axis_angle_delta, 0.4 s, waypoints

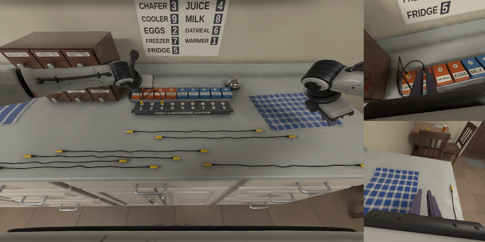R 455 -547 88, 1 -71 -70, -100 -1 0, 17. L 701 171 60, 72 -6 -69, -8 -100 0, 9. Base. Head 0 50. Camera 145 0 451, 64 0 -77, 0 -100 0

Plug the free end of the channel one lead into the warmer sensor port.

right position: 0.1 -0.1 0.0; rotation: -0.12 0.99 0.03 0.1
left position: -0.1 0.0 -1.3; rotation: 0.02 1.00 0.00 1.0; gripper: 0.0
base: 0.0 0.0 0.0
